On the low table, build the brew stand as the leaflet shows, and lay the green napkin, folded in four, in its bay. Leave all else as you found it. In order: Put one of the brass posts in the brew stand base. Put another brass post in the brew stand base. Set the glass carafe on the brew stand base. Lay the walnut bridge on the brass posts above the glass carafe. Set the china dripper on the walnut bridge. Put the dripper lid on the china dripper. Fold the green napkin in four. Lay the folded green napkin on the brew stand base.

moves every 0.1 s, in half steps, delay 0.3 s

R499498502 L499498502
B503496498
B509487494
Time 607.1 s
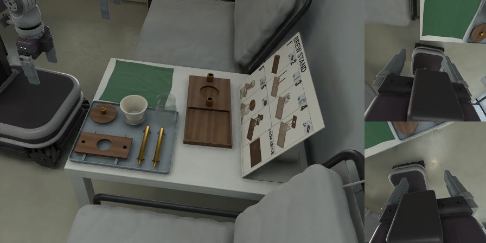C548 R406666436500600500477500403094e386542444 L446656511500600500477500403094e407544530

B518475490
B525465485
B530458481
B532454480
B531455481
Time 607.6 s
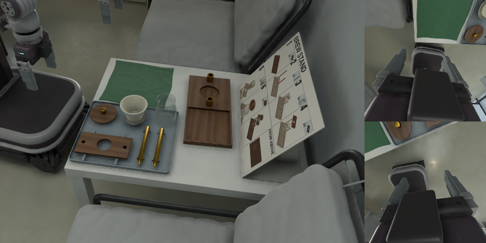C548 R408666423500600500474500403094e388542431 L450656497500600500474500403094e412544517

R497498500 L497498500 B528460483
B522468486
B515479491
B507491496
B510499499
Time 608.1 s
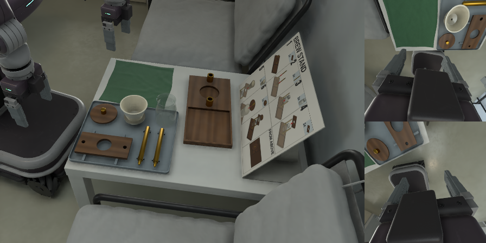C548 R412667391500600501468500405094e392542402 L459656462500600501468500405094e422544486

B523501500
B538501500
B547500500
B550500499
B546500499
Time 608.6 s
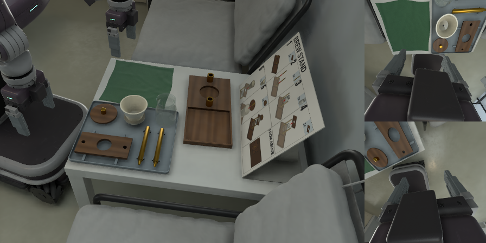C548 R420666386500600500467500406094e402542396 L468656457500600500467500406094e432544479

B536500500
B521500500
hold
hold
hold
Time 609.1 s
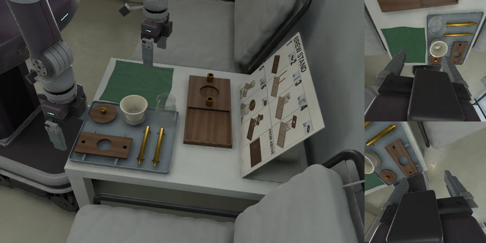C548 R442666378499600500467500406094e422542389 L489656449499600500467500406094e452544472

hold
hold
hold
hold
hold
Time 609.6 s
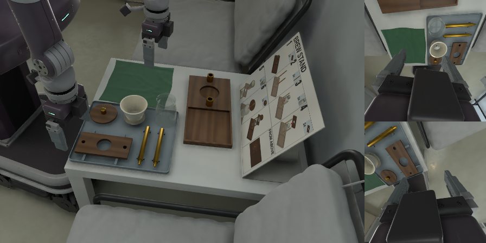C548 R441666379500600500467500406094e422542389 L489656449500600500467500406094e453544472

hold
R506504505502506501500 L508500519498506496500
R513510510503514502493 L518500539494512491500
R519518515505520504500 L525502559491516488500
R522522517508524503495 L532502573491520486500
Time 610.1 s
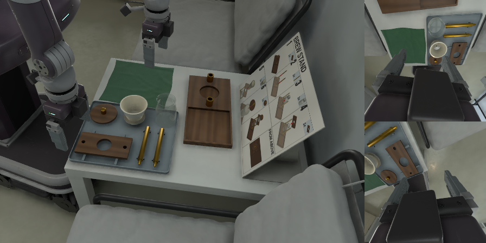C548 R441667379499600501465500406094e422543389 L489656450501600500465500406094e453544473

R525522517509526504500 L536500575492522484500
R527522518509526504495 L538498575491522483500
R528522519509526504500 L537500576491524483500
R528522519509528504496 L536502578492524481500
R527524518508528503500 L534502577491522483500
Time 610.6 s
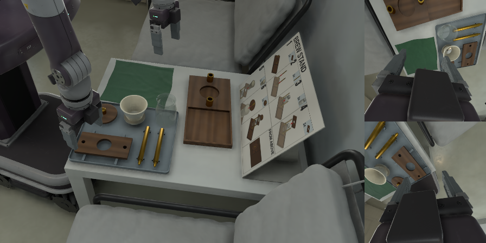C548 R448673383496600508445504417078e430550388 L499657469513598489448497415094e455542487

R526524515508526503496 L534506571492522484500
R526522515509526504500 L535520562491524486500
R526522515508526503495 L536534555487524487500
R527522518508526503500 L535540550486524489500
R528520519509526504496 L538540546486524489500
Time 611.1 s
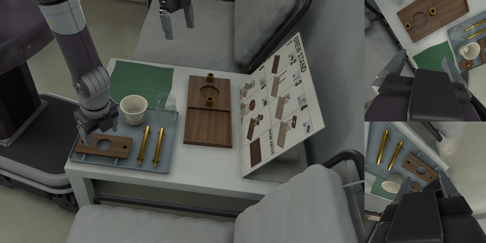C548 R456680388494598517425507435070e437558387 L509659489524594475429499429094e455549502

R527520518508526503500 L540542546487524490500
R525522517508526503495 L540544546487524490500
R526522515509528504500 L540544546486524489500
R527520513510528503496 L539540545486524489500
R527520513509526502500 L531536539487520490500
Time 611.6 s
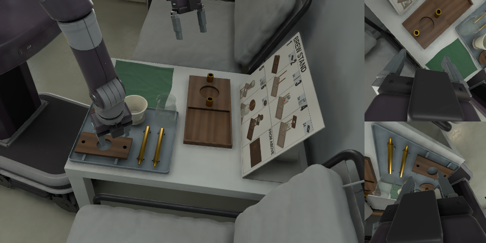C548 R464686393495596526410507456056e442566387 L520672502524587457415497448094e464567516

R528520516508526503495 L526530532490516493500
R528520516508526503500 L519522525492514494500
R528522516509526504496 L512516517495510494500
R529522515509528504500 L504506508
R529522515508526503497 L500500503
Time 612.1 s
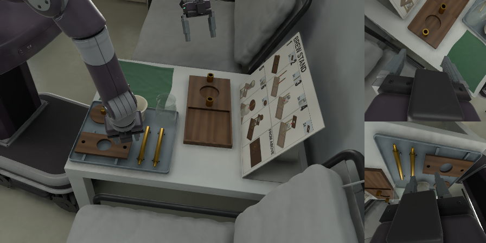C548 R472693398498594534402505482047e446575387 L528681513520580443406499465094e472586528

R525518514506524502500
R520516510506520502500 L498498499
R514512508504514501500
R510508507504510501500
R505504504503506500500
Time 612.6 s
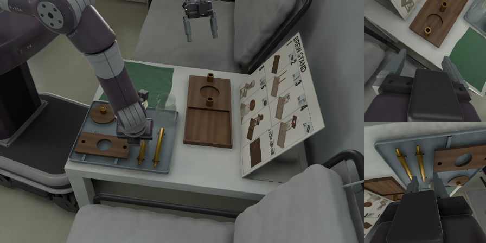C548 R480699402503591541400500505040e449584387 L529682514521579442406500467094e472588529

R501500498501502498503
hold
R498498499500500500495
R497498500
hold
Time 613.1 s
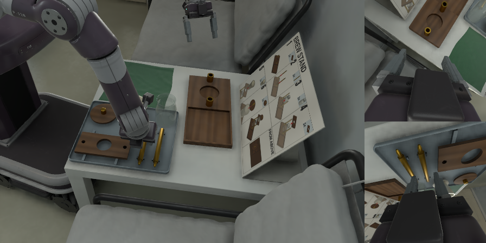C548 R481700403504590543401500510043e450586387 L529682514521579442406500467094e472588529

hold
R498498499
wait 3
L498496499
R498496499 L498494499
hold
hold
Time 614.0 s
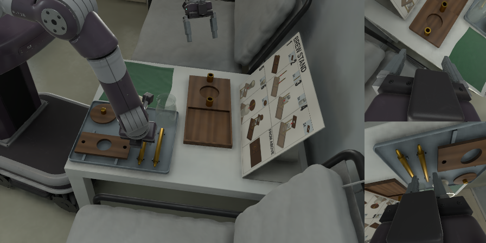C548 R481700403504590542401500510038e450585387 L529682514521579442406500467094e472588528

hold
R497506500
R497514500500500500503
R499520502
R499524502498500499495
R499526502
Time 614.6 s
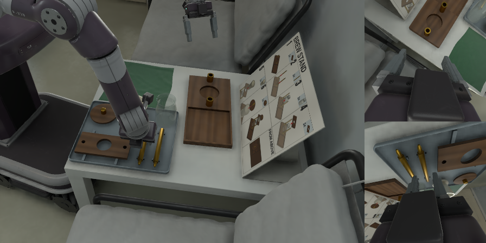C548 R481701403504590542401500510038e450587387 L529682514521579442406500467094e472587528

R498526503
R500524503
R499520502
R500514500
R497508500500500500503
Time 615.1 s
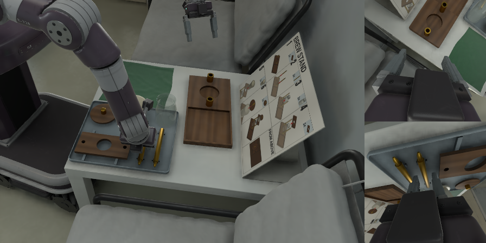C548 R481708403504591542401500510034e451593388 L529682514521579442406500467094e472587528

R499502502
R500500500501500498495
hold
hold
hold
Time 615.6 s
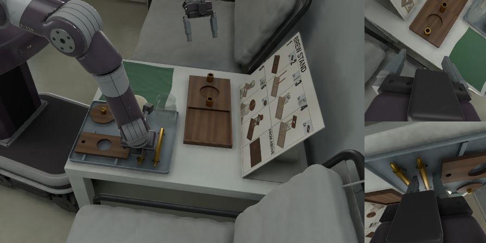C548 R481711404504591542401500510035e451596388 L529682514521579442406500467094e472587528

hold
R498498499500500500469
hold
hold
hold
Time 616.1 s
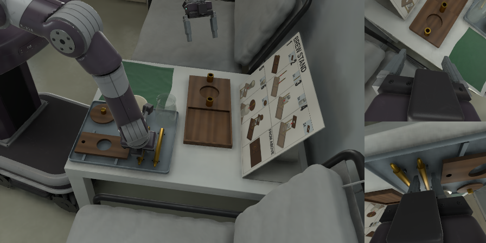C548 R481711404504591542401500510015e451596387 L529682514521579442406500467094e472587528

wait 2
R498488499
R497478498
R498468496
R498460496
R500456497
R500460497
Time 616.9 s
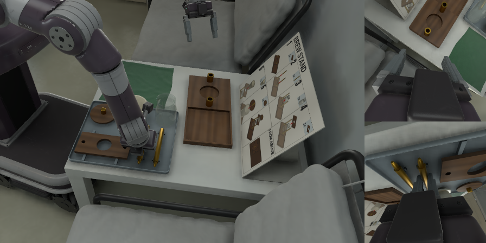C548 R481709403504591542401500510016e451592387 L529682514521579442406500467094e472587528

R498470496
R498480496
R498490499
hold
hold
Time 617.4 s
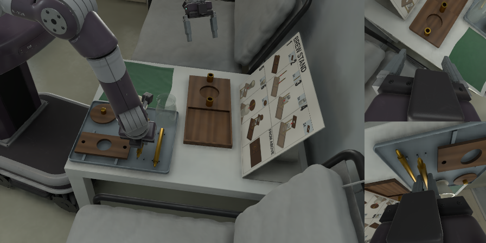C548 R481699402505591542401500510016e449584387 L529682514521579442406500467094e472587528

R498496499
R498494499
R503484500496496495500
R507472500493490490500
R510460500490486487500
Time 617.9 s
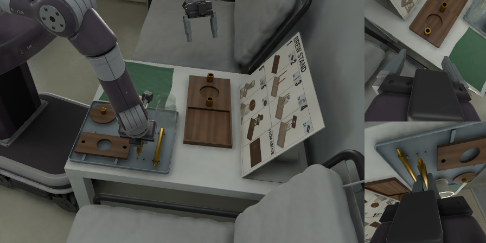C548 R481698402504591542401500510016e449584387 L529682514521579442406500467094e472587528

R514452498488482483500
R517448498486480482500
R517444498486480482500
R519444502486480482500
R519448505486480482500
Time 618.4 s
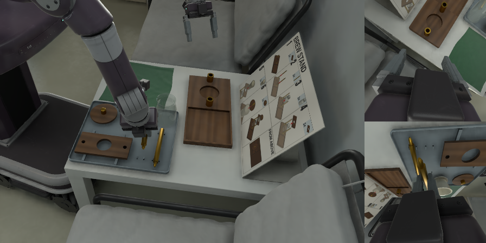C548 R485688402512594533401514495016e446572391 L529682514521579442406500467094e472587528

R524458508486480482500
R527468513486480482500
R527476521486480482500
R527482528487480480500
R527484531487480480500
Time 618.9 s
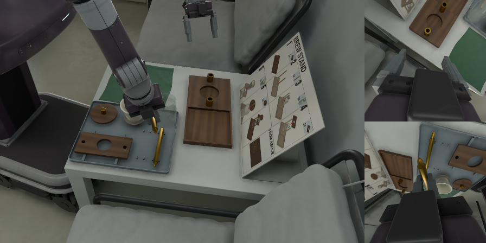C548 R491676404523595523408529473016e442562398 L529682514521579442406500467094e472587528

R528484529486480482500
R528484529486480482500
R528484529487480480500
R528484529487480480500
R529484528486480482500
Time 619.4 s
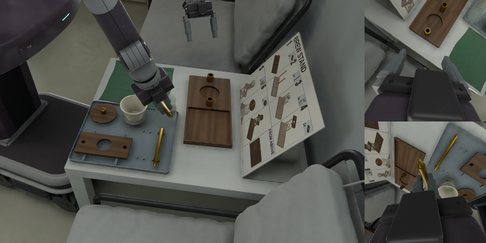C548 R500672412536592516422539451016e440561406 L529682514521579442406500467094e472587528

R529482528486480482500
R528482529486480479500
R527482531486480479500
R526482532486480482500
R527482533486480482500
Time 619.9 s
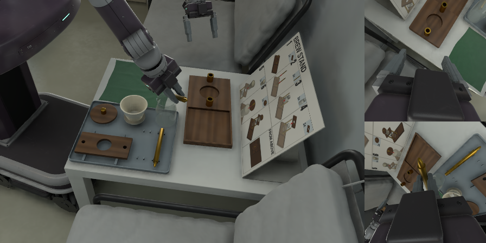C548 R508669420550586512441543432016e435565413 L529682514521579442406500467094e472587528

R528482532487480480500
R527480531487480480500
R524482531486480482500
R527484531485480481500
R529486535486478479500
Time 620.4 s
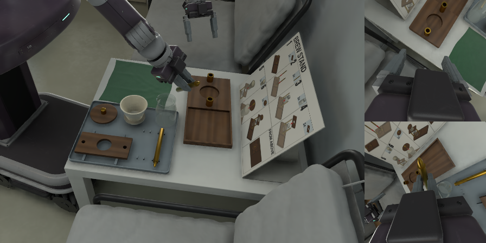C548 R516664430562578511463541417016e429572417 L529682514521579442406500467094e472587528

R526492545487480480500
R523500555487480480500
R523506565487480480500
R521510571486480482500
R522510573486480482500
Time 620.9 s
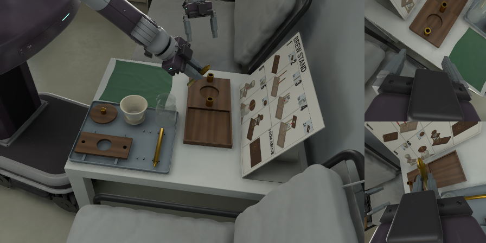C548 R524663442573567514488533406016e426584422 L529682514521579442406500467094e472587528

R524510574489480481500
R523512575489480481500
R523512575487480480500
R520510576487480480500
R516510575486480482500
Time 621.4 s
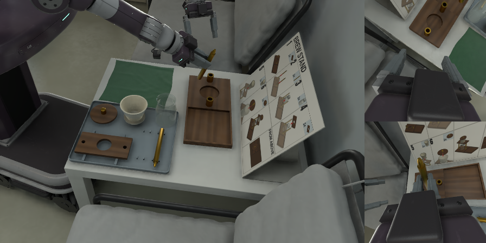C548 R531667462580556520511520403016e428600430 L529682514521579442406500467094e472587528

R517512573486480482500e523536535 Le502500501
R516514571488482483500
R513518553493486487500
R506522532496490492500e517530518 Le502500501
R501526516498494496500
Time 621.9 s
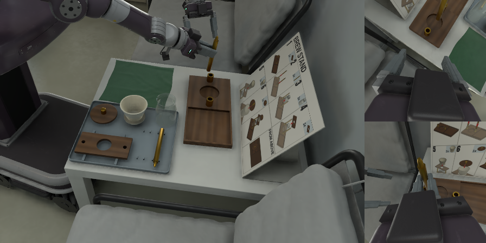C548 R537671483584545529530504405016e434610440 L529682514521579442406500467094e472587528

R498522506
R497512500
hold
hold
R500498497e508492503
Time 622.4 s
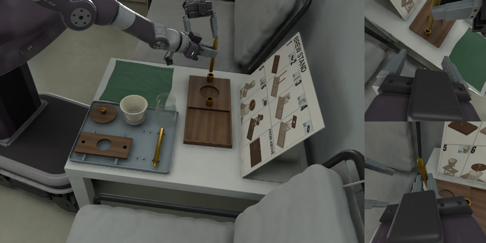C548 R538677488585543532535500406016e436617442 L529682514521579442406500467094e472587528

R500500497500500497500
R497502498
R495504496e505498504
R498502496500500497500e508496503
R498502496e506500502
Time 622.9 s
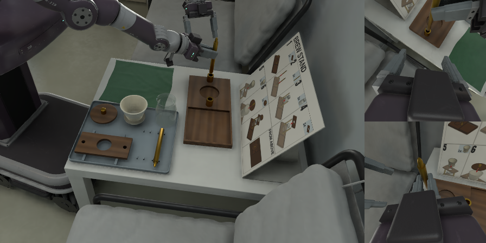C548 R538678487585542532535500406016e437616442 L529682514521579442406500467094e472587529

R498500499e505500504
R498498499e505498504
hold
R498496499
hold
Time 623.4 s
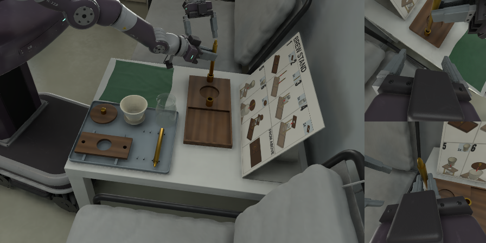C548 R538680487585541532535499406016e438615443 L529682514521579442406500467094e472587528

hold
R498498499
R500502500
R500504500e508502506
R497506500e508498506 Le503502502
R496506499
R497508498
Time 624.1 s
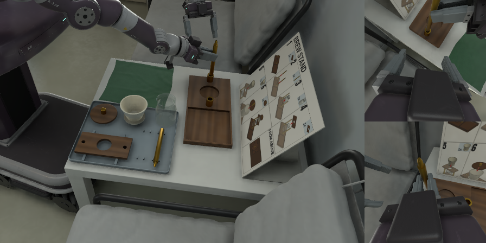C548 R539681487585541531535499406016e439616443 L529682514521579442406500467094e472587528

R498512499500500500500
R498516499
R496522499
R494526498
R492530497
